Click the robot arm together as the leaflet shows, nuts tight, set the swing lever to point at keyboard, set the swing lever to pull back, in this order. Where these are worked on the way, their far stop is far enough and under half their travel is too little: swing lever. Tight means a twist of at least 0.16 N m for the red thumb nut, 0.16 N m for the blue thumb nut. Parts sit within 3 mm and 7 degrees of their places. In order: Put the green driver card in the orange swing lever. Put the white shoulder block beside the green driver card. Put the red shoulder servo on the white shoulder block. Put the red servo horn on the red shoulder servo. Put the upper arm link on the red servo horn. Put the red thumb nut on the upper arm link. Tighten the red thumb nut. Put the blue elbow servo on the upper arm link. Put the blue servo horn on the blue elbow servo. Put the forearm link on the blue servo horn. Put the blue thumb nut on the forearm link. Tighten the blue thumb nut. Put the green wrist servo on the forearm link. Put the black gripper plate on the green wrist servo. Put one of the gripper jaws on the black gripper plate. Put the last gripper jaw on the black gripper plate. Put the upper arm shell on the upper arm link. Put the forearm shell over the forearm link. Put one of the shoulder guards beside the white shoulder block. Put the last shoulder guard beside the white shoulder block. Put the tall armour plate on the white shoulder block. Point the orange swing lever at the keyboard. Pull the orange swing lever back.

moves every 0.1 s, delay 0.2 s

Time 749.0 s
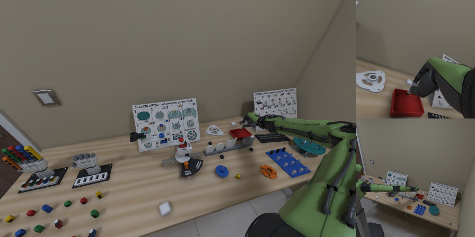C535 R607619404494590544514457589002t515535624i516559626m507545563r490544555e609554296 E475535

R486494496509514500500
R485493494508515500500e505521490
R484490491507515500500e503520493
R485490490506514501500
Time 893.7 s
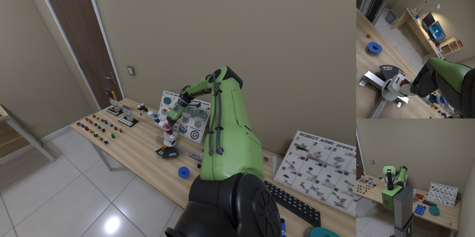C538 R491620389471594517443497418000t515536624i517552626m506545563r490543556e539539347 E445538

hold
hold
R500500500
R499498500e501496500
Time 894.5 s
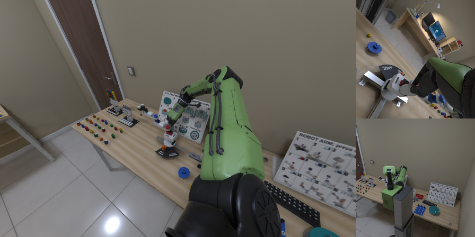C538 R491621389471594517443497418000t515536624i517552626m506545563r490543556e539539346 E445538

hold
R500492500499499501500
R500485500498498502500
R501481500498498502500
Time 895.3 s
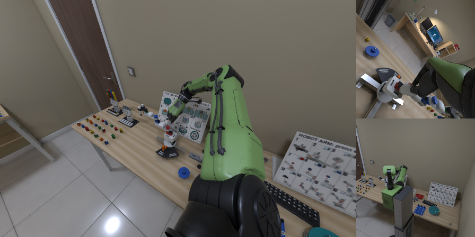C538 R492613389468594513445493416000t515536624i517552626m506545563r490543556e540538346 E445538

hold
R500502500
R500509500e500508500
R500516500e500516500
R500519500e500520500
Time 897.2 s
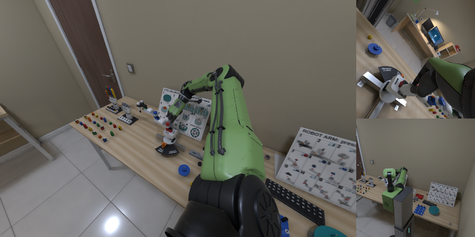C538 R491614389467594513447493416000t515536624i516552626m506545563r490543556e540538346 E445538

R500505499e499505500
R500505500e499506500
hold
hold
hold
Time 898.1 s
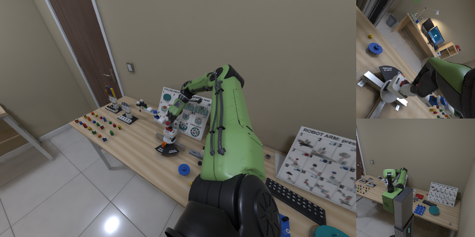C538 R491614389467594513447493416000t515537624i516552626m506545563r490543556e540538346 E445538

R500511499e500511500
R499510500e499511500
R499505500
hold
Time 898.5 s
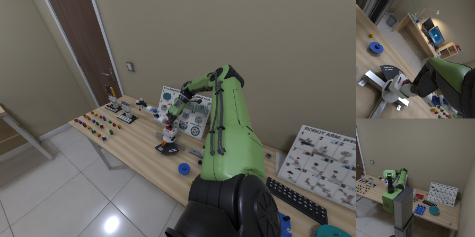C538 R491613389467594513447493416000t515537624i516552626m506545563r490543556e540537347 E445538

hold
hold
hold
R499503499
R499499499e500495500
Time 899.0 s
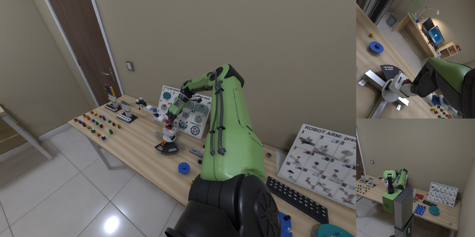C538 R491612389467594513447493416000t515537624i516552626m506545563r490543556e540537347 E445538

R499497499e500493500
hold
hold
hold
Rt503510497i501495498
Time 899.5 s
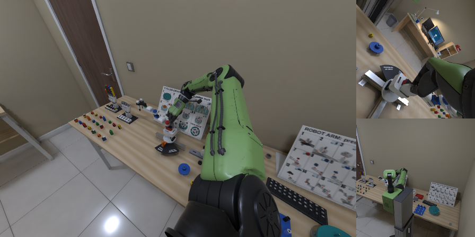C538 R491614389467594513447493416000t516536624i517552626m506545563r490543556e540538346 E445538

Rt501503499i500499499
Rt500499500i500501500
Rt500499500i499503501
Rt500498500i499505501
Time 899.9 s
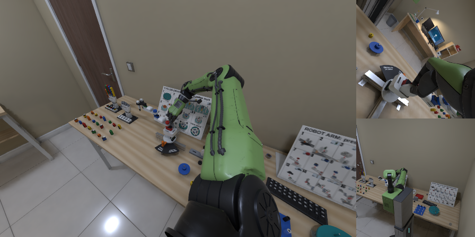C538 R491614389467594513447493416000t516534625i517551625m506545563r490543556e540538346 E445538

Rt500497499i499507500m500500501
R500500500t500495499i499511500m500499505r500498504
Rt500497500i499508499m500498507r500497506
Rt499500501m500500504r500497507
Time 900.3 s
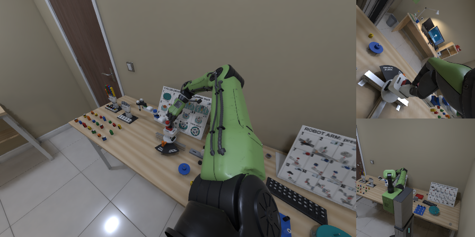C538 R491614389467594513447493416006t516530624i516557626m507544565r490543557e540538346 E445538

Rt500503500m500500502r500499505
R500498500t500503500m500500502r500500504
R500491500498499499500m500500502
R499482500497499497500m500500502
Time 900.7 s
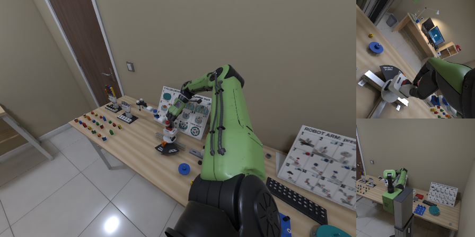C538 R491613389467594513447493416007t515531624i515562625m507543570r490540565e540538346 E445538

R497472499495498496500m500500502
R495466497495496495500m500500502
R492464492495492494500i500499500m499500502
R491469489496491494500
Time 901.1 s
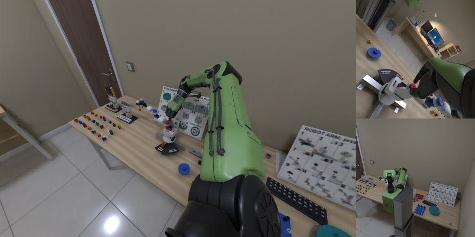C538 R491603388472596506449490414007t515531624i515562625m507543573r490540566e536534346 E445538

R493482492497494497500
R498494497499498499500
hold
hold
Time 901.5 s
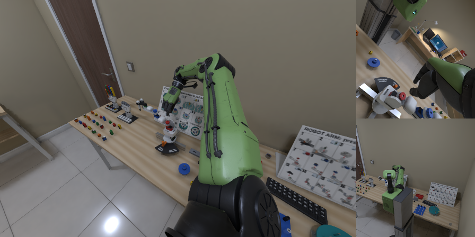C538 R488595385477597500456490411006t515531624i515562625m506543574r490540566e531530346 E445538

hold
R499500499
B500500494
B500500479
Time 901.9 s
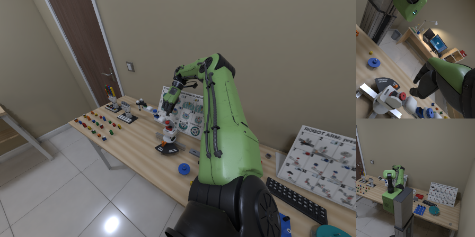C538 R488595385477597500456489411006t515531624i515562625m506543574r490540566e530530346 E445538

R501500500 B500500461
R503500500 B500500452
B500500456
B500500472
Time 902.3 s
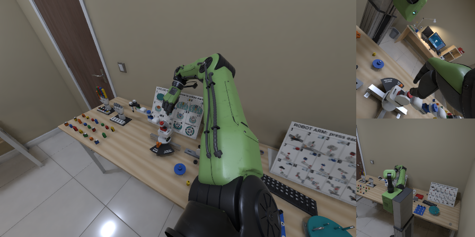C538 R489595385477597500456489411006t515531624i515562625m506543574r490540566e530530346 E445538

B496500489
R496500499 B485500498
B470500497
B455500493
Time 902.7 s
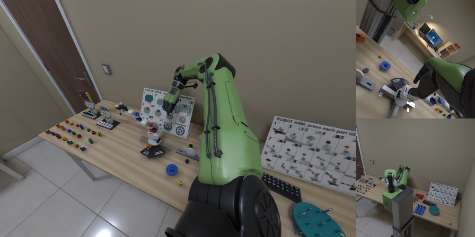C538 R489595385477597500456489411006t515531624i515562625m506543574r490540566e532530345 E445538

B446501490
B442501489
B444501491
B451500494
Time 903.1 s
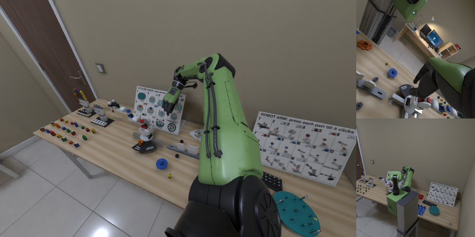C538 R488595385476597500456489411006t515531624i515562625m506543574r490540566e530530346 E445538

B464500495
B479500497
hold
hold
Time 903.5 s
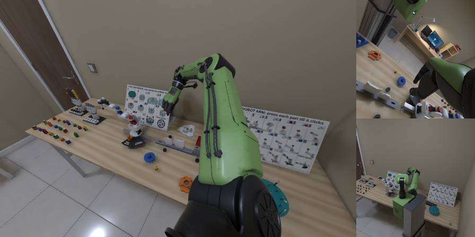C538 R488595386476597500456489411006t515531624i515562625m506543574r490540566e529530347 E445538

hold
hold
hold
hold
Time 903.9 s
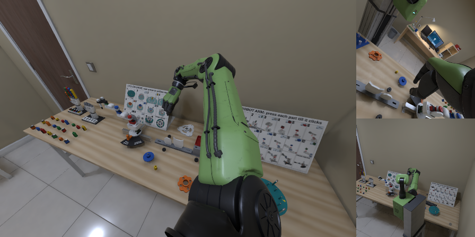C538 R488595385477597500456489411006t515531624i515562625m506543574r490540566e531530345 E445538

hold
hold
hold
hold
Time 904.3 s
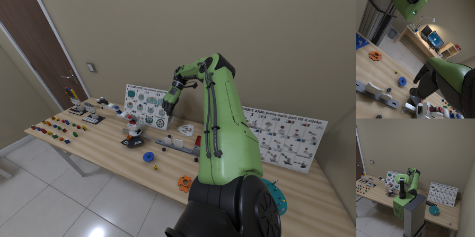C538 R488595385477597500456489411006t515531624i515562625m506543574r490540566e531530346 E445538

hold
R500505500e500505500
R500514500e500514500
R500521500e500521500
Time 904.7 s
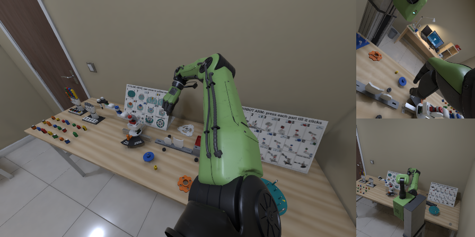C538 R488595385476597500456489411006t515531624i515562625m506543574r490540566e530530346 E445538

R500523500e500523500
R499520500e500522500
R499514499e500515500
hold
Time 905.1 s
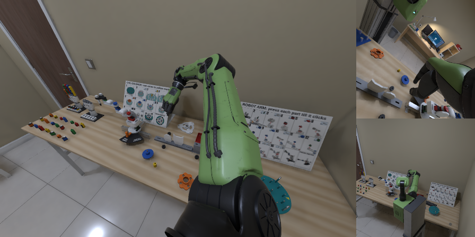C538 R488595385476597500456489411006t515531624i515562625m506543574r490540566e530530346 E445538

R500500500
hold
hold
R498515498502499501500i500501500
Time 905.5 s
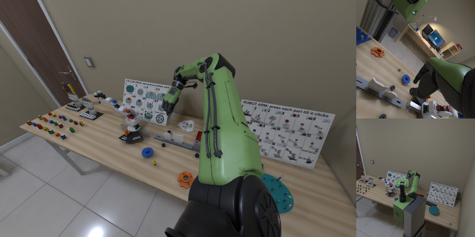C538 R488595385476597500456490411006t515531624i515562625m506543574r490540566e530530346 E445538

R496531496504497503500
R496544493505496504500
R496548492506496504500
R497545491506497504500
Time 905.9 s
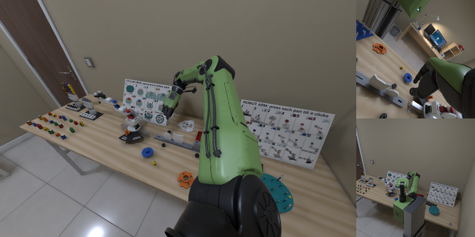C538 R487606384473596503460492409007t515531624i516562625m506543574r490540566e531532347 E445538

R498538491506497504500
R500530493505498503500
R500522496505499502500
R500512499
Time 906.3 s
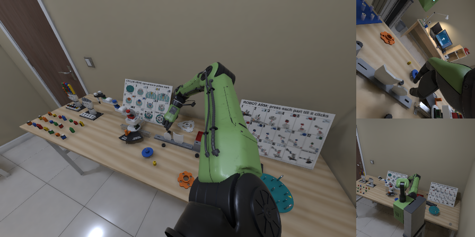C538 R486622381468594510464498407007t515531624i516562625m506543574r490540566e533537347 E445538

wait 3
R500500500
R501501501500500499500
hold
hold
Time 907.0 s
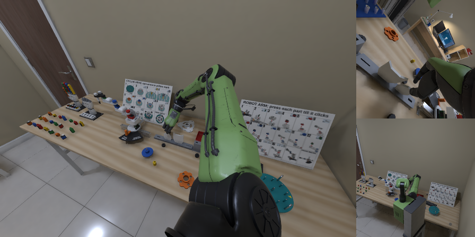C538 R486625381467594513464500407007t515531624i516562625m506543574r490540566e533538348 E445538

hold
R500502500e500503500
R500508500e500509500
R500515500e501516500
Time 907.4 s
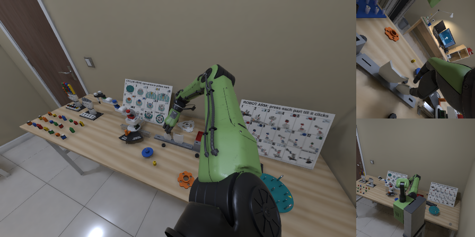C538 R486626381468594513464500407007t515531624i516562625m506543574r490540566e533538348 E445538

R500518500e500519500
R500514500e500515500
hold
hold
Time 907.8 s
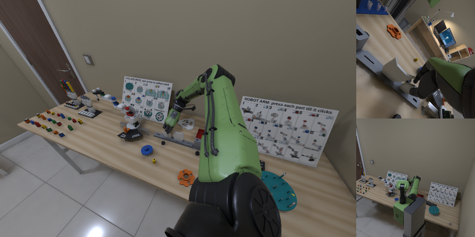C538 R487626381468594512464500407007t515531624i516562625m506543574r490540566e533538347 E445538

hold
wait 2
Rt499505500i500495500
hold
Rt500505500i501495500
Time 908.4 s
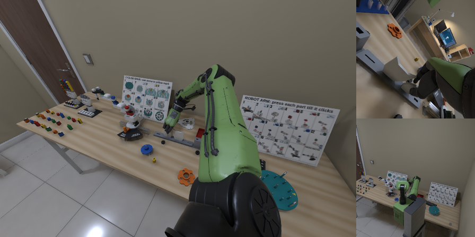C538 R487626381468594513464500407006t515532624i516562625m506543574r490540566e533538348 E445538

Rt501505500i501495500
Rt500505500i500495500
Rt500502500
Rt501505498i501495498
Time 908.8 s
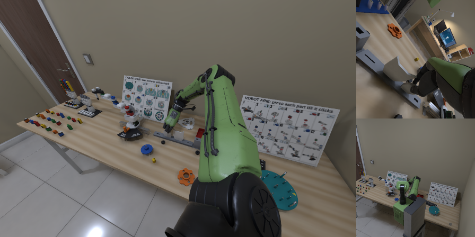C538 R487626381468594513464500407000t515538625i516556626m506543574r490540566e533538348 E445538

Rt501509496i501491496m501500497r500500497
Rt501512495i502489495
Rm500500497r500500497
Ri502489496m500500497r500500497
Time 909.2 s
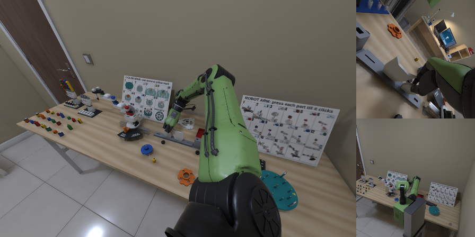C538 R487626381468594513464500407000t515538624i516555625m506543572r490540564e533538348 E445538

Rm500500497
Rm500500497r500500497
R500499500
R500493500m500500497r500501497e500494500
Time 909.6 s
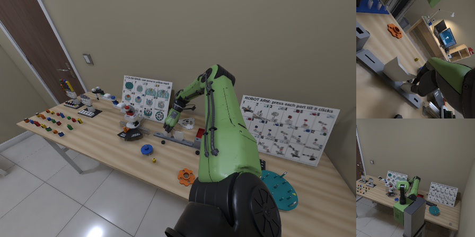C538 R487626381468594512464500407000t515539624i516555625m506543568r490540560e533538348 E445538

R500485500e500486500
R500481499e500481500
R500483499m500501498r500501499e500483500
R500490499e500490500
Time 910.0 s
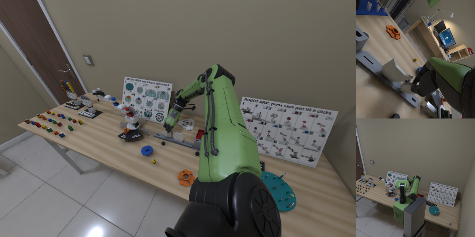C538 R487625381468594513464500407000t515539624i516555625m506544565r490541557e533538348 E445538

Re500497500
Rt502511497m500501498r500501499
hold
hold
